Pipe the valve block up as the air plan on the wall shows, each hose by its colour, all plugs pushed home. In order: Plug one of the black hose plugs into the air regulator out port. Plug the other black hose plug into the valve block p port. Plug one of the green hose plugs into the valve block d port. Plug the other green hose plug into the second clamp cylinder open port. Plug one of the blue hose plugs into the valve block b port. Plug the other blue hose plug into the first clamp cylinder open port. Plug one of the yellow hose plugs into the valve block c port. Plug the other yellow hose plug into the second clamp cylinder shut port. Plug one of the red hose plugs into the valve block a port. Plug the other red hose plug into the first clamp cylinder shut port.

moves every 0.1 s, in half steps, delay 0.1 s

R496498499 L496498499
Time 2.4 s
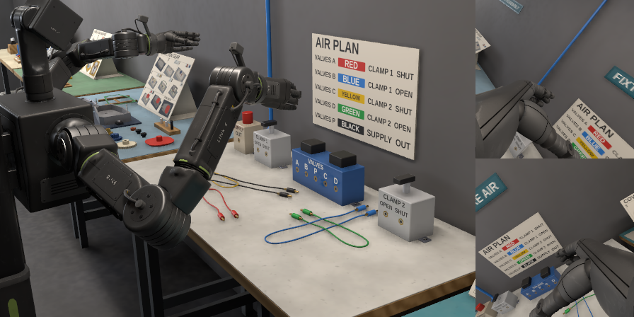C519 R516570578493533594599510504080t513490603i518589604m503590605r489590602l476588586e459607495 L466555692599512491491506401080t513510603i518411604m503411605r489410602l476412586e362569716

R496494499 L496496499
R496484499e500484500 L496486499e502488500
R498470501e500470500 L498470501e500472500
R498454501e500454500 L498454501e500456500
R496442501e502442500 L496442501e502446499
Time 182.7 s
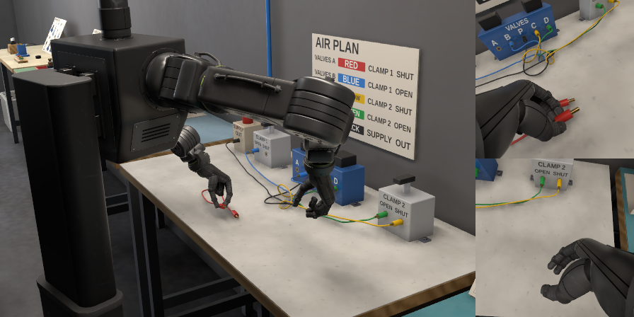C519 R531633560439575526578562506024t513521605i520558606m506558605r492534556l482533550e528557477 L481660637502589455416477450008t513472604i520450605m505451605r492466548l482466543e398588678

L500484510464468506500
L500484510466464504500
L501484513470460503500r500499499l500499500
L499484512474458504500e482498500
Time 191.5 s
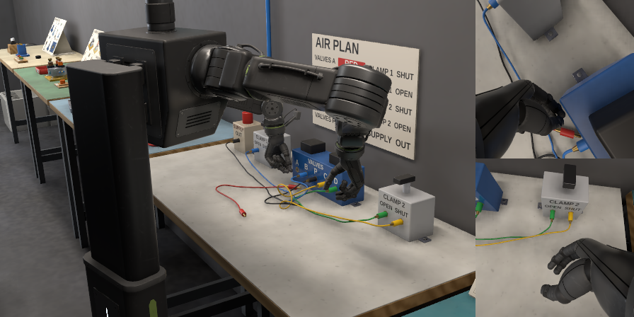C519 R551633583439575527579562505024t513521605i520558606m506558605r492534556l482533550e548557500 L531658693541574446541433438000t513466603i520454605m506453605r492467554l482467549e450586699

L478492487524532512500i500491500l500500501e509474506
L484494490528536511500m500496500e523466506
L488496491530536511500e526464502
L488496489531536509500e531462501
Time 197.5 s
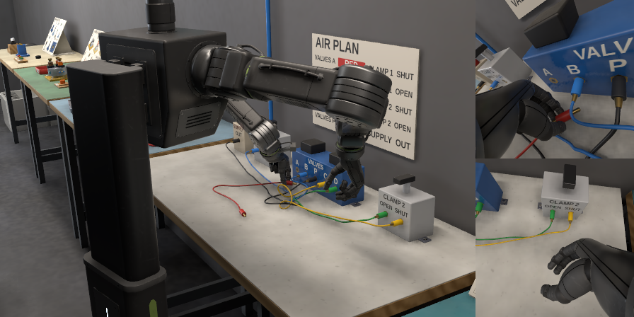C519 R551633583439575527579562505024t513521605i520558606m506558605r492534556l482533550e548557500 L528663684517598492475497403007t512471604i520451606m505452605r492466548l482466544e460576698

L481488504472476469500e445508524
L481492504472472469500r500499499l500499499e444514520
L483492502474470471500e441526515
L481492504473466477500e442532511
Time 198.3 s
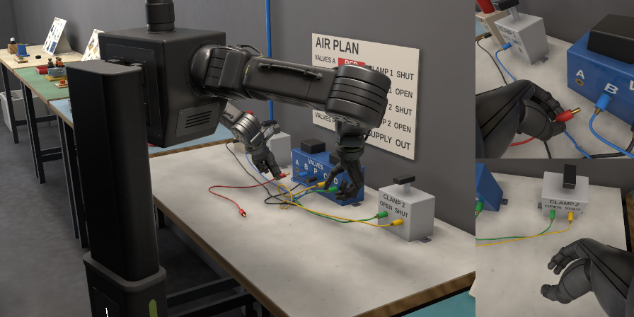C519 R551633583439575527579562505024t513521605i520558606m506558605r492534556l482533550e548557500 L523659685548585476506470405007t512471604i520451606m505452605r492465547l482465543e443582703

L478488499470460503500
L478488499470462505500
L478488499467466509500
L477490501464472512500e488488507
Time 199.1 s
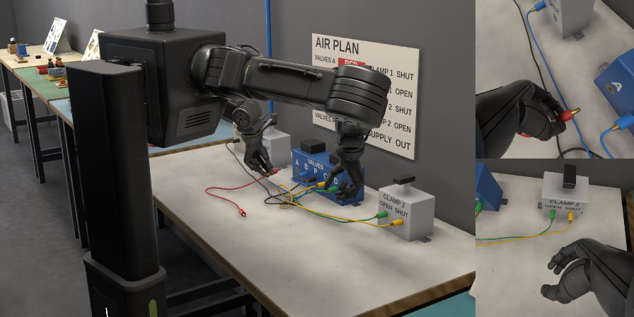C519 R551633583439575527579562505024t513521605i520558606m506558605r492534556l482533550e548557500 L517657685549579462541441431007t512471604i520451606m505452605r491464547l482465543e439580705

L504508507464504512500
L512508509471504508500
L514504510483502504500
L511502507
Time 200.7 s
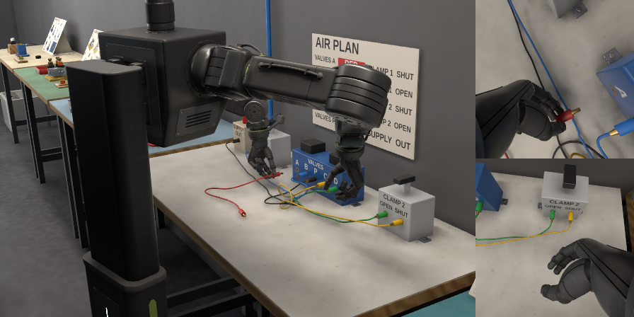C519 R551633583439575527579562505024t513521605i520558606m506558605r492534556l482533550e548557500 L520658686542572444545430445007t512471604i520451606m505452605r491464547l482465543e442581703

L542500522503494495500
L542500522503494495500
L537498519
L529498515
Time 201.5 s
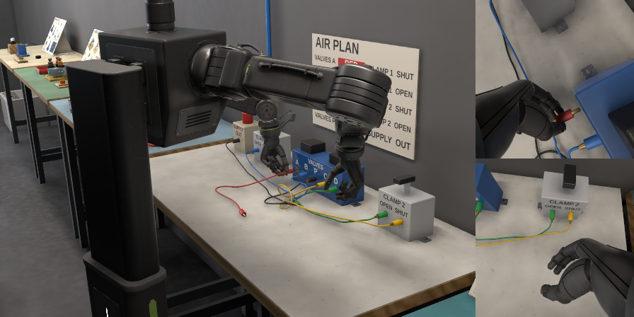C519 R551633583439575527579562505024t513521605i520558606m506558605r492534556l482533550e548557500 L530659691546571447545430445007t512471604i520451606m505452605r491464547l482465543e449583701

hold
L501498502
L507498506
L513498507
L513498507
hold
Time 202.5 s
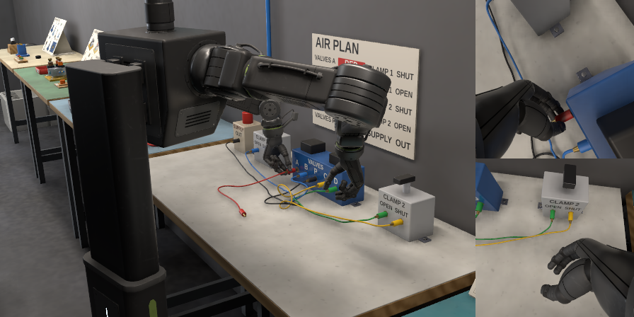C519 R551633583439575527579562505024t513521605i520558606m506558605r492534556l482533550e548557500 L532658693546571447545430444007t512471604i520451606m505452605r491464547l482465543e451583700

L504498501
L507498504
L511496505
L513496505
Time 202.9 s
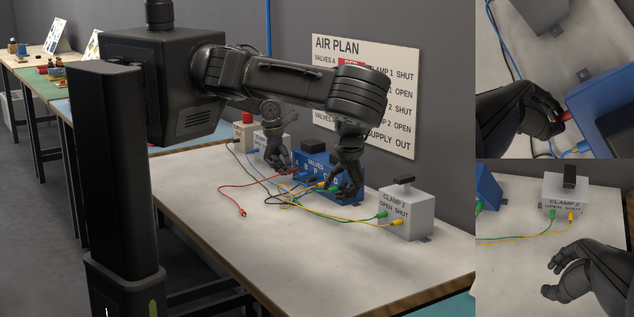C519 R551633583439575527579562505024t513521605i520558606m506558605r492534556l482533550e548557500 L532658693546571447545430444007t511471604i520451606m505452605r491464547l482465543e452583699

L511496505
hold
hold
hold
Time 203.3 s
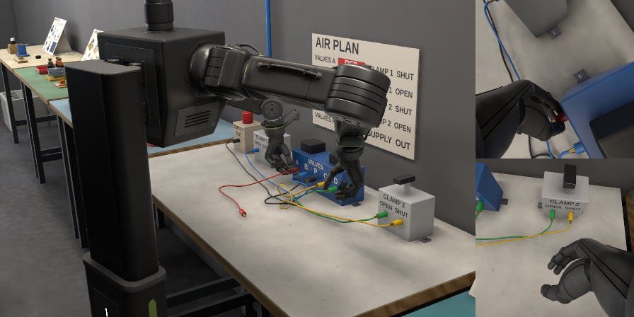C519 R551633583440575527579562505024t513521605i520558606m506558605r492534556l482533550e548557500 L533658693546571447545430444007t511471604i520450606m505452605r491464547l482465543e453583699

L510498502t504484494i499510496m500507497
L515498506t504483494i498511496m500508497e515494495
L519498507
L521496507t505483494i498511496m500509496
L519494507
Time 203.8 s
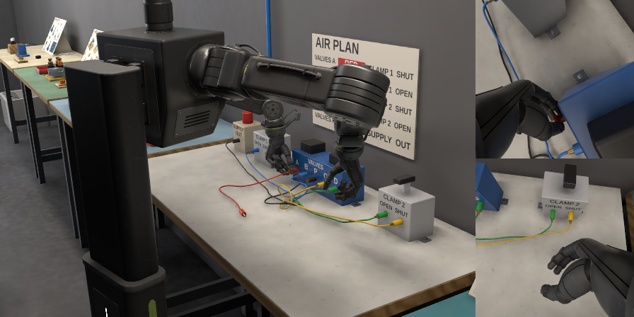C519 R550633583440575527579561505024t513521605i520558606m506558605r492534556l482533550e548557500 L534659694546572447545430444007t510470604i519450606m504451605r491464547l482465543e455583698

Lt505483494m500509496
hold
hold
L506496501
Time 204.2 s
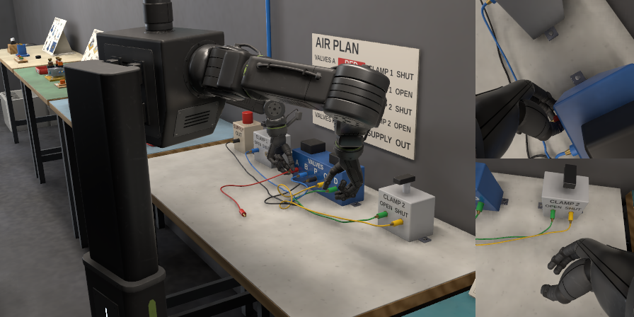C519 R550633583440575527579561505024t513521605i520558606m506558605r492534556l482533550e548557500 L535658694546572447545430444007t509470604i519450606m504451605r491464547l482465543e456583698

L500498498
L495498497
L491498496
hold
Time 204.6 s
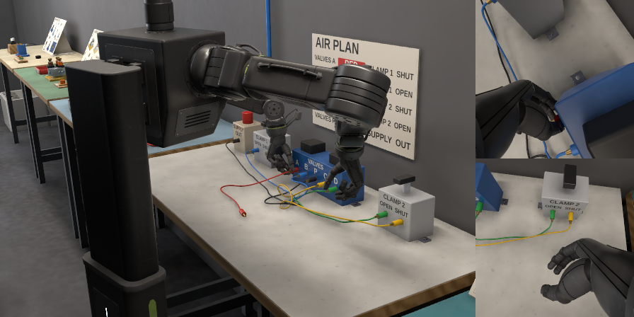C519 R551633583439575527579562505024t513521605i520558606m506558605r492534556l482533550e548557500 L534658694546571448545430444007t511470604i520450606m504451605r491464547l482465543e454583699

L493498496
Lt502485495i499510497m500507497
hold
Lt503483494i498511496m500508496
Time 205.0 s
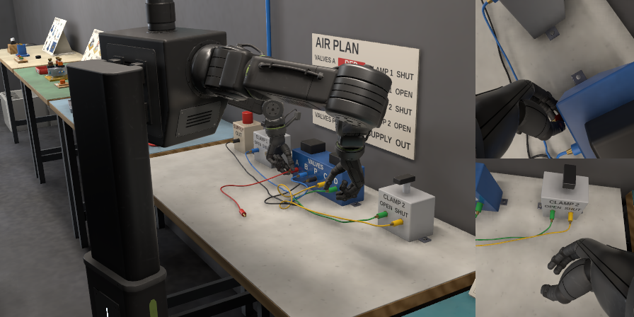C519 R551633583439575527579562505024t513521605i520558606m506558605r492534556l482533550e548557500 L534658694547571448544430444007t512470604i521450606m505451605r491464547l482465543e453582699

hold
Lt502484494
Lt501494497i499503498m500501498r500500501l500500501
Lt501505500i500495499m501494500r500501506l500501504
Lt501508500i500493499m501491500r500502507l501502504
Lt500509501i500493500m500492501l500501503
Lt500505500i499496500m500496500
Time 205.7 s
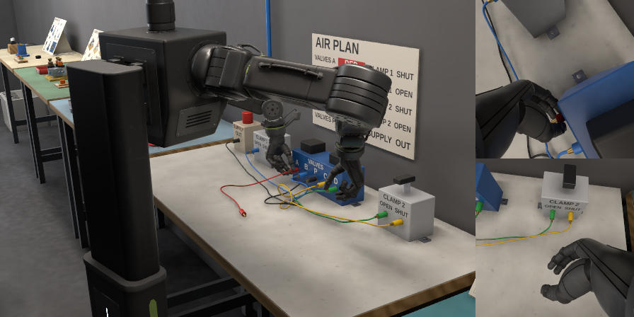C519 R551633583439575527579562505024t513521605i520558606m506558605r492534556l482533550e548557500 L534658693547571448544430444019t513476604i520445605m506444605r491466553l482466547e453582699

Lt500502500r500500502l500500501
Ll500500501
L489490504502500499500l500500501
L475476509507500497500l500500501
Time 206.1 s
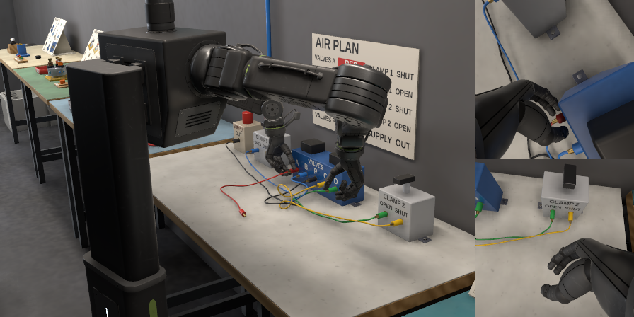C519 R551633583439575527579562505024t513521605i520558606m506558605r492534556l482533550e548557500 L534658694546571448544430444024t513479604i519442605m505442605r491466555l481466548e453582699

L464466512516500493500
L461466509525500489500l501500501
L462472503533500483500
L466478496538500480500
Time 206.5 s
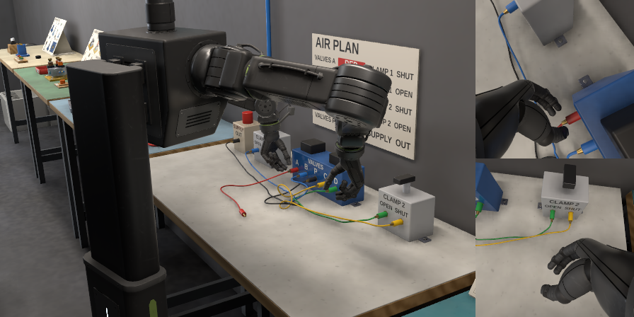C519 R551633583439575527579562505024t513521605i520558606m506558605r492534556l482533550e548557500 L529654696550574455542434437024t513479604i519442605m505442605r491466556l482466549e445578704

L469482491540500477500l500501501
L470484487541502475500
L471486485539504472500e454518504
L469488482537508472500e446538495
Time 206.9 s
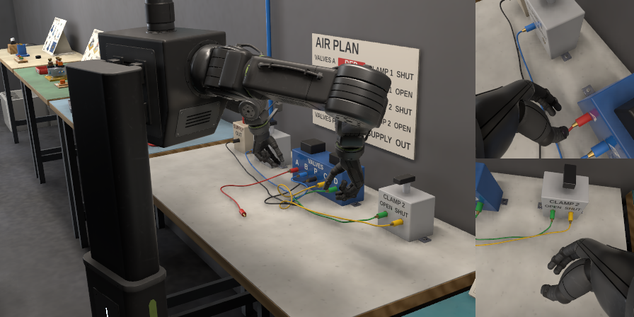C519 R551633583439575527579562505024t513521605i520558606m506558605r492534556l482533550e548557500 L524651695559576473533446423024t513479604i519442605m505442605r491466556l482467550e437579706

L470490479537514472500e439550490
L471490477535522473500e436554485
L473492473532528477500e434552482
L473492473531534483500e437546481
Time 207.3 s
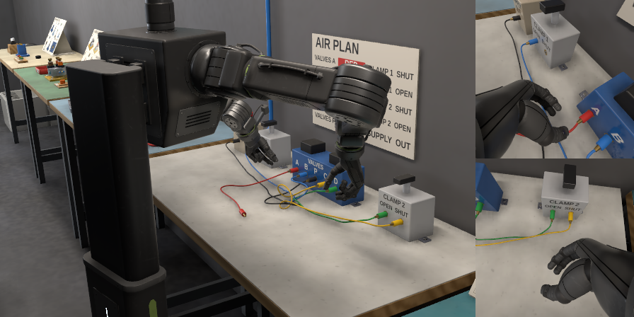C519 R551633583439575527579562505024t513521605i520558606m506558605r492534556l482533550e548557500 L520649692569571482518459410024t513479604i519442605m505442605r491466556l482467550e427587704

L476494472528538486500e439540479
L478496470527540490500e444530483
L480496471525542491500e453516489
L483498469525544491500e462502495
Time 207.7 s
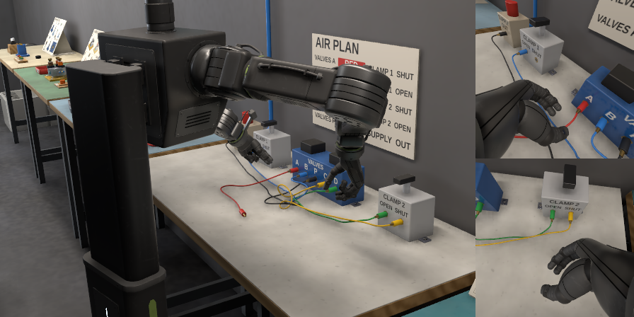C519 R551633583439575527579562505024t513521605i520558606m506558605r492534556l482533550e548557500 L516648687570568478495474404024t513479604i519442605m505442605r491466556l482467550e418592701

L483500469525544491500
L483500467524544493500
L485500468522544493500
L485500466522546493500
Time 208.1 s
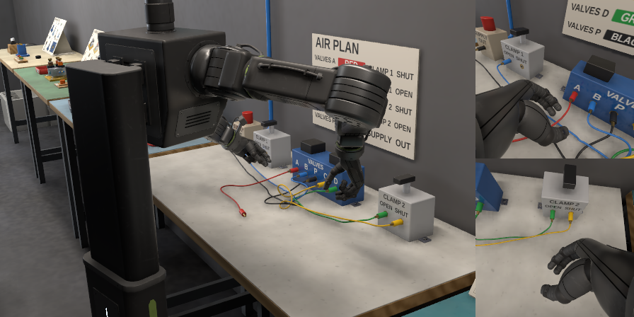C519 R551633583439575527579562505024t513521605i520558606m506558605r492534556l482533550e548557500 L514648681566569471470488405024t513479604i519442605m505442605r491466556l482467550e413591701

L487500466522546495500
L487500468521544497500
L488498471522544503500
L490498471523542507500e509472514
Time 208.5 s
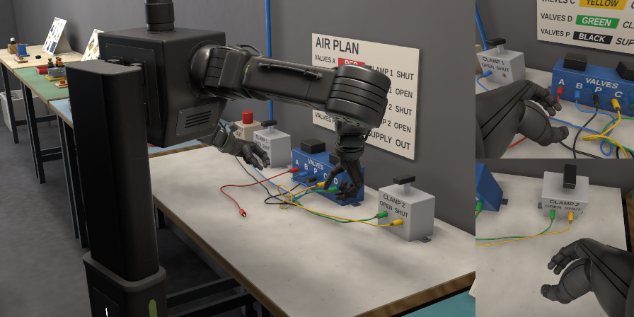C519 R551633583439575527579562505024t513521605i520558606m506558605r492534556l482533550e548557500 L512648676559572463447501415024t513479604i519442605m505442605r491466556l482467550e410589701

L492498471526540512500
L492498473527538517500
L491498475528538521500
L493498476527536523500
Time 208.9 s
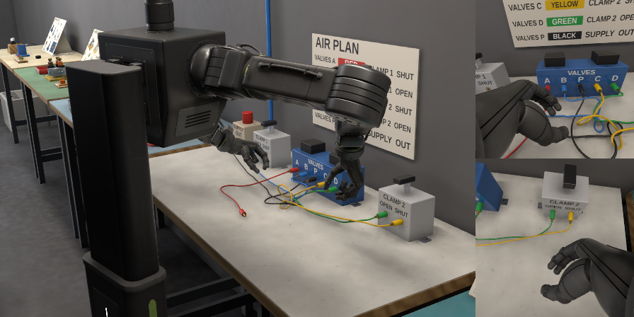C519 R551633583439575527579562505024t513521605i520558606m506558605r492534556l482533550e548557500 L510648671545581463428508431024t513479604i519442605m505442605r491466556l482467550e414584704

L493496476529534523500
L495498476529532523500
L495498476531532524500
L493498476531532524500e559466512
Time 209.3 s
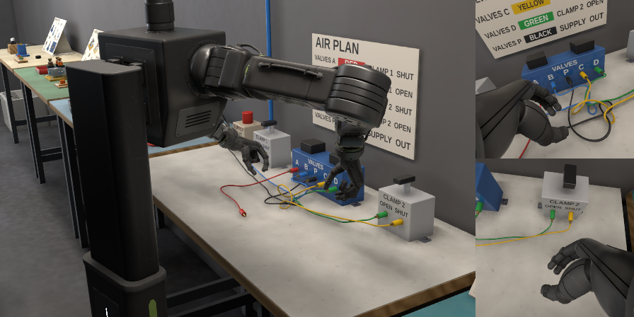C519 R551633583439575527579562505024t513521605i520558606m506558605r492534556l482533550e548557500 L509648667527592471415508447024t513479604i519442605m505442605r491466556l482467550e421579707

L493498476533532524500
L493500476534530522500
L494500480528524519500
L495500486518516512500
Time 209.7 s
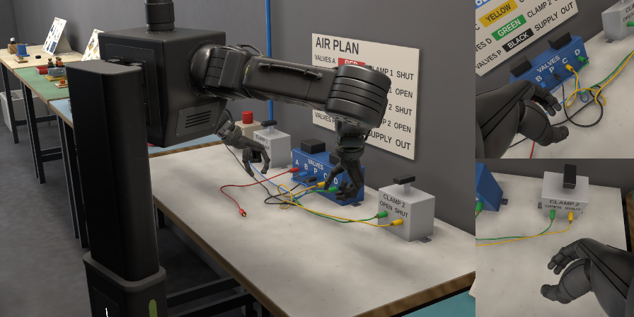C519 R551633583439575527579562505024t513521605i520558606m506558605r492534556l482533550e548557500 L508649664510598486407504464024t513479604i519442605m505442605r491466556l482467550e430575708

hold
L497498497
hold
hold
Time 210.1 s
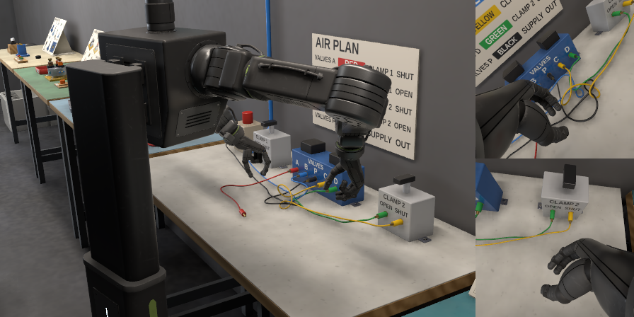C519 R551633583439575527579562505024t513521605i520558606m506558605r492534556l482533550e548557500 L507649663506599491405503469024t513479604i519442605m505442605r491466556l482467550e432574708

B499500500
B491497500
B476492500
B463488500
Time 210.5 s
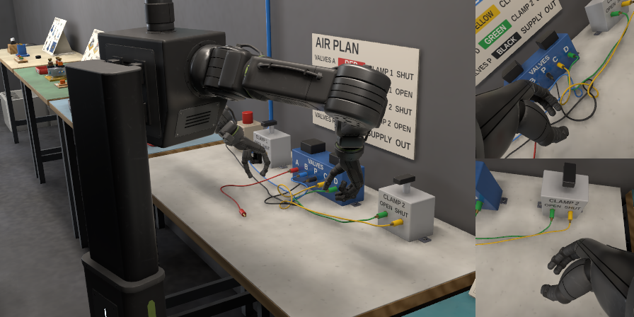C519 R549633581439575526578562505024t513521605i520558606m506558605r492534556l482533550e545557496 L506649660505599490405502469024t513479604i519442605m505442605r491466556l482467550e430574703

B457486499
B458487499
B468490500
B484495500
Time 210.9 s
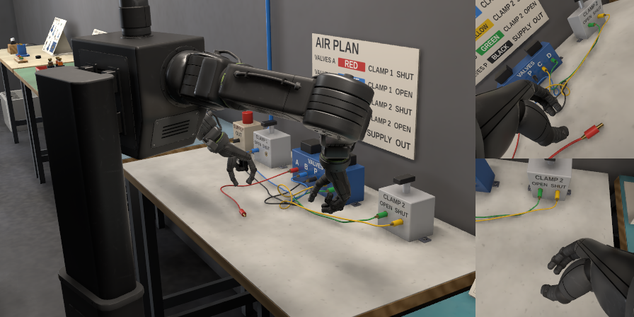C519 R538632561440575528579561506024t513521605i520558606m506558605r492534556l482533550e536557480 L495648641506599491405503469024t513479604i519442605m505442605r491466556l482467550e421574688

hold
hold
hold
hold
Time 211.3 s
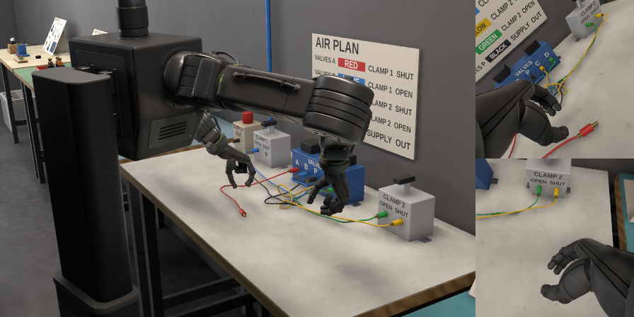C519 R540633564439575527578562505024t513521605i520558606m506558605r492534556l482533550e536557480 L496649644505599490405502469024t513479604i519442605m505442605r491466556l482467550e421574687

hold
hold
hold
hold
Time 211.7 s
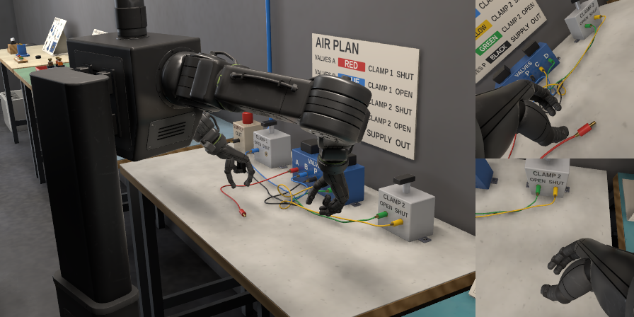C519 R539633562440575527579562505024t513521605i520558606m506558605r492534556l482533550e536557479 L495649642506599491405503469024t513479604i519442605m505442605r491466556l482467550e421574687

hold
hold
hold
hold
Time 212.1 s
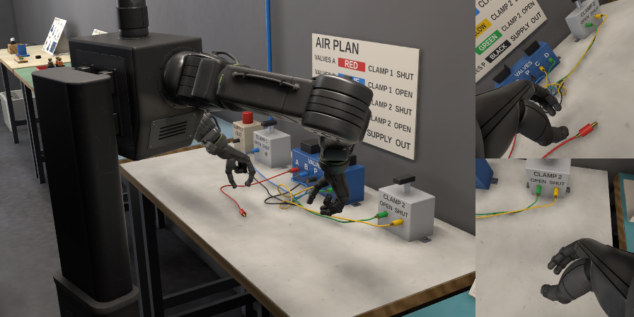C519 R539633563439575527579562505024t513521605i520558606m506558605r492534556l482533550e535557479 L495649643506599490405503469024t513479604i519442605m505442605r491466556l482467550e421574687

L497532497
L495562497
L493560496
hold
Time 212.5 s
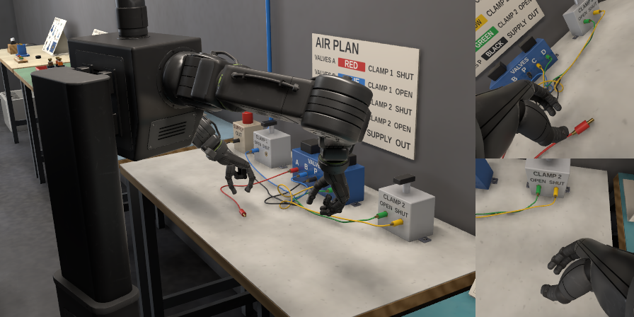C519 R539633563439575527579562505024t513521605i520558606m506558605r492534556l482533550e536557480 L495656642505599490405502469024t513479604i519442605m505442605r491466556l482467550e421579686

hold
hold
L498500500
hold
L501512496
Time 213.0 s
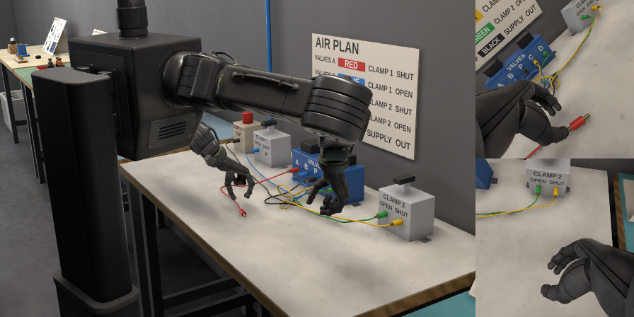C519 R539633563439575527579562505024t513521605i520558606m506558605r492534556l482533550e536557479 L495657642506599491405503469024t513479604i519442605m505442605r491466556l482467550e421580686

L502532492e514518491
L500546490e517528488
L500548492
L499540494
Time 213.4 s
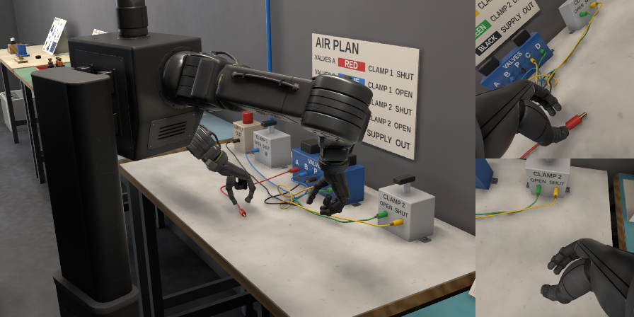C519 R539633563439575527579562505024t513521605i520558606m506558605r492534556l482533550e536557479 L495663641506599490405502469024t513479604i519442605m505442605r491466556l482467550e423583684

L499530498
L498520500
hold
hold
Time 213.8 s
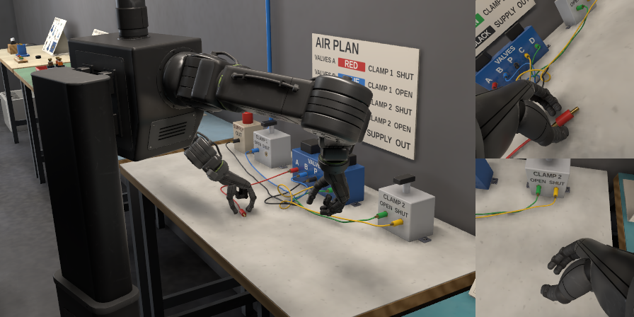C519 R539633563439575527579562505024t513521605i520558606m506558605r492534556l482533550e535557479 L495668640506599491405502469024t513479604i519442605m505442605r491466556l482467550e423586683

Lt500499500
Lt500494499i500502500m500502500r500500499l501500499
Lt501490498i500504499m500505499r500500497l501500498
Lt501486497i500506499m500506498
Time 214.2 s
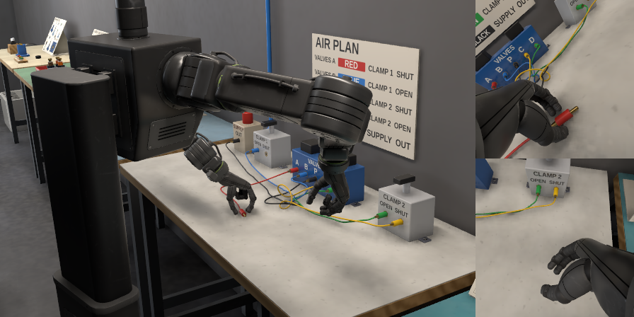C519 R539633563439575527579562505024t513521605i520558606m506558605r492534556l482533550e536558479 L496668640506599491405503469018t513475603i519444605m506444605r491466555l482467549e424586683

Lt501489497i500506499m499506498r500500497l501500498
Lt501492498i500505499m499505499l501500498
Lt500496499m500503500r500500498
L498496500t500497499r500500498l500500498
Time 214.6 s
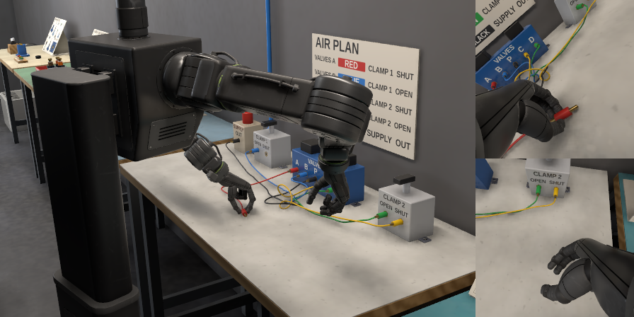C519 R539633563439575527579562505024t513521605i520558606m506558605r492534556l482533550e535558479 L495668640506599491405503469009t513469603i520447605m505448604r492467552l483467547e423586683

L498482501493496503500r500500498l500500498
L499466506485492505500t501495499r500500498
L498460510476486507500r500499498l500499498
L497464514469482509500
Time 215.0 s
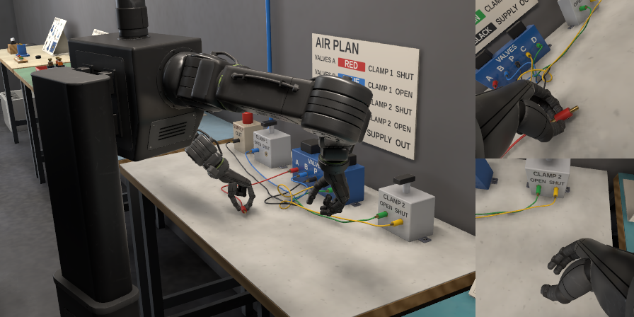C519 R539633563439575527579562505024t513521605i520558606m506558605r492534556l482533550e535558479 L495664641504599484406498466009t513470603i520447604m505448604r492467549l482467544e422583684

L496470516463480510500t501494498m500503499r500499498e484462515
L495474519461478509500l500499499e482464514
L495476521459476507500r500499499e481466512
L494478523459474507500i499504499
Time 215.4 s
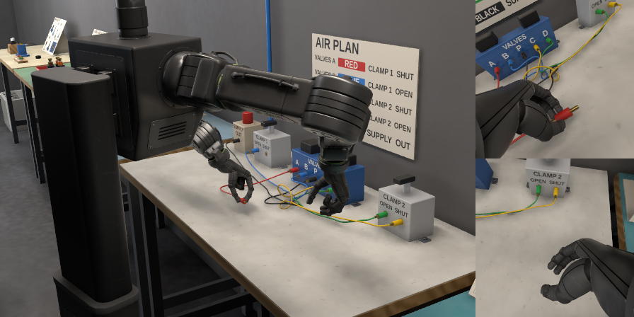C519 R539633563439575527579562505024t513521605i520558606m506558605r492534556l482533550e536557479 L495659643502593463411485456008t513469603i520447604m505449604r492465548l482466543e419578686

L492478525460472505500r500499499l500499500
L492478527462470503500
L489480530465468502500
L488482534467466502500
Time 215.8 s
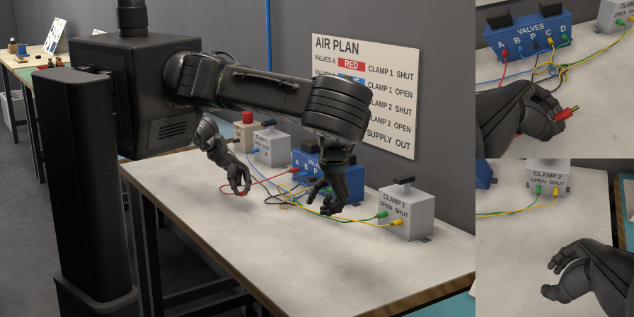C519 R539633563439575527579562505024t513521605i520558606m506558605r492534556l482533550e536557480 L494656647508583444420472447008t513469603i520447604m505449604r492465547l482465543e414574688

L487484538471464501500
L486484540475460502500
L484486541481458504500
L482486543485456505500
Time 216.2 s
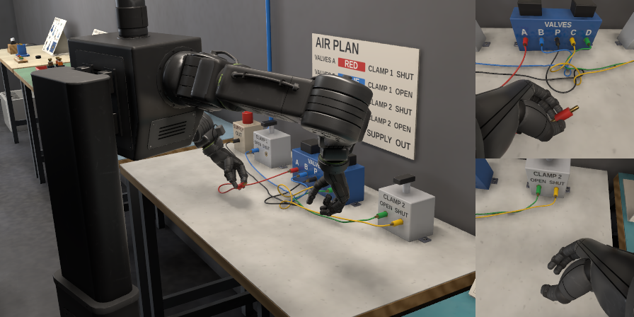C519 R539633563439575527579562505024t513521605i520558606m506558605r492534556l482533550e536557480 L493653653520573435434461436008t513469603i520447604m505449604r492465547l482465543e407573688

L479490544490454506500
L479492544494452507500e464502496
L481492547496452507500
L481492547496452507500
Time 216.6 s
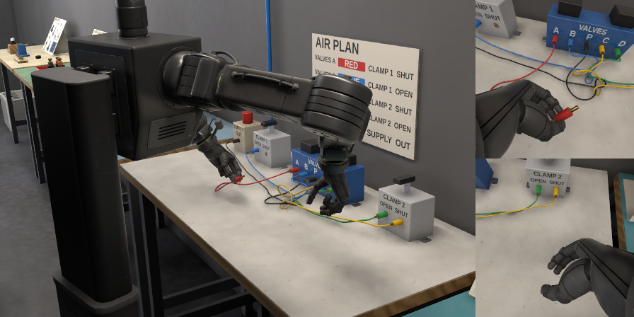C519 R539633563439575527579562505024t513521605i520558606m506558605r492534556l482533550e536557480 L490651661535571439455456423008t513469603i520448604m505449604r492465547l482465543e401573687

L481494547494452507500
L479496546494452507500
L479496546496454507500
L479498544496454509500
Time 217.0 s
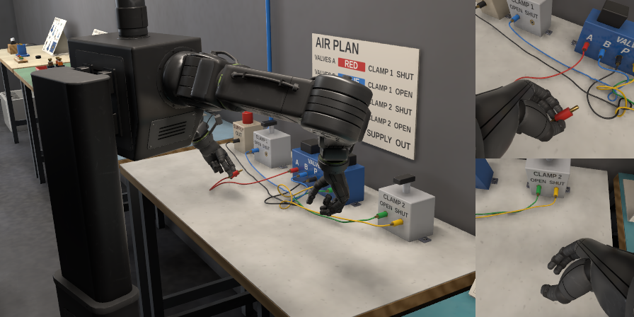C519 R539633563439575527579562505024t513521605i520558606m506558605r492534556l482533550e536557480 L487650669547571448479452415008t513469603i520447604m505449604r492465547l482465543e396574686

L481498545497454514500
L483498545498456516500
L486498544501458523500
L486496542502462527500t501491497i499505499r500499500e527490508
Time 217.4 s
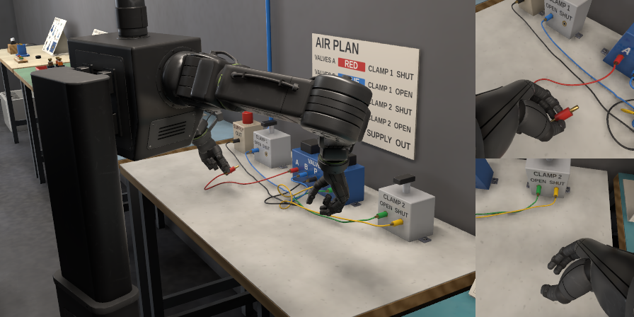C519 R539633563439575527579562505024t513521605i520558606m506558605r492534556l482533550e536557480 L485650677553575460506450414008t513469603i520447604m505449604r492464547l482465543e396574686

L486496540503466531500t501490496i499506499m500504499
L488496540502468535500t501489496
L491496539499470539500i499507498
L493494539499472541500m499505499
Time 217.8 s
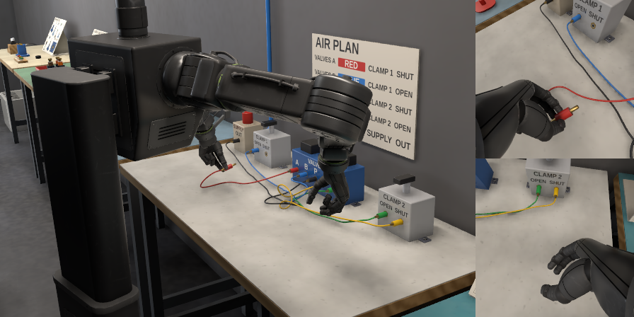C519 R539633563439575527579562505024t513521605i520558606m506558605r492534556l482533550e536557480 L483650685544585470532454417008t513469603i519448605m506449604r492464547l482465543e403572688

L500494537497476538500
L506494534496478536500e567488505
L514494530496484528500e569484504
L518494527497488520500e561482502
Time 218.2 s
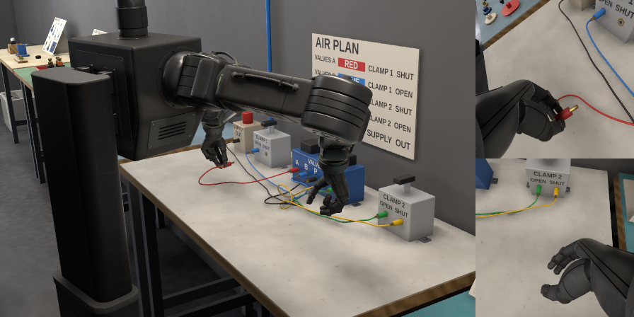C519 R539633563440575527579562505024t513521605i520558606m506558605r492534556l482533550e536557479 L483650691530592473551461424007t513469603i519448605m505449605r492464547l482465543e413571689

L514496518t501491497
Lt500493498i500505498m500503498
Li500505499
Lm500503499
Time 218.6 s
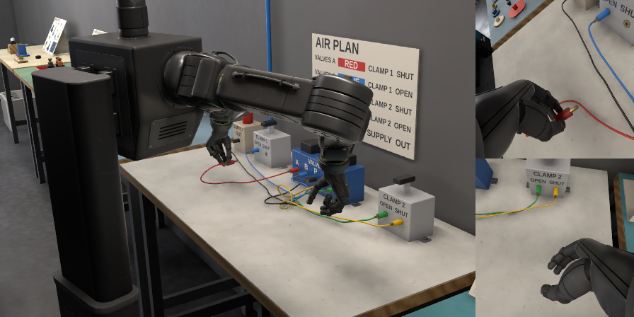C519 R539633563439575527579562505024t513521605i520558606m506558605r492534556l482533550e535557479 L485650693526593473555463425008t513470603i520448605m505450604r492464547l482465543e417569689

L498498500
hold
hold
B503503500
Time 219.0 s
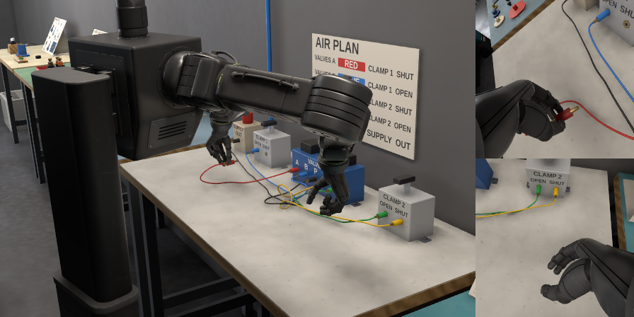C519 R539633563439575527579562505024t513521605i520558606m506558605r492534556l482533550e536557479 L485649693526593473555463425008t513470603i520448605m505449605r492464547l482465543e418569689

B513510500
B525519500
B535527500
B540531500
